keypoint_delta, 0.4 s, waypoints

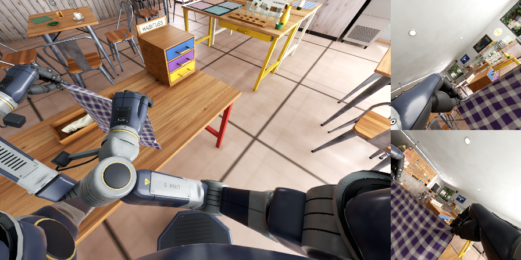R -168 300 297, -4 67 74, -4 -74 67, 0, tips 15 47 125, 24 53 126, 2 48 126, -12 45 120, -27 49 109. L -438 297 400, 17 67 73, -15 75 -65, 0, tips 12 -46 124, 23 -50 125, 3 -52 127, -11 -44 120, -28 -49 109. Base. Head -6 54. Camera 661, 0 81 58, 100 0 0

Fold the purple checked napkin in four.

R500500501499501500499501500t504530486i495479491m503490495r500501501 L501500499497504499498497505t507473486i497515493m502510494r500500500l500500500 B497555379
